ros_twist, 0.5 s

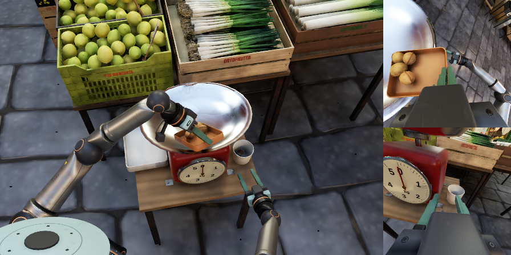R 662 -206 724, 61 71 -34, 77 -63 8, 41. L 569 -80 985, 27 -59 -76, -24 -81 54, 2. Camera 42 -389 1983, 45 32 -83, 56 -83 -1

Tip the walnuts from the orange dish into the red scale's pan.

right_twist: {linear: {x: 0.000, y: 0.000, z: 0.000}, angular: {x: 0.00, y: 0.00, z: 0.00}}
right_gripper: {position: 0.041}
left_twist: {linear: {x: 0.066, y: 0.017, z: 0.056}, angular: {x: -0.50, y: 0.30, z: 0.39}}
left_gripper: {position: 0.000}
